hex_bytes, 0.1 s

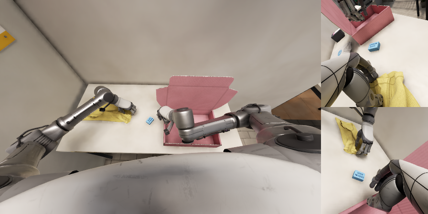R 18 606 268, 0 100 1, -61 -1 79, 22, tips 15 31 134, 25 69 135, 7 70 135, -11 70 131. L -237 696 365, -7 100 0, -100 -7 1, 42, tips 14 -22 134, 24 -79 135, 6 -80 136, -12 -80 131. Base. Camera 724, 0 86 51, 100 0 0

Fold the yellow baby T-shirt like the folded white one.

800800800800800800CAE8008008008008008008008008008008008008017FC805800800800988800800800800800800800800800800800800800800800
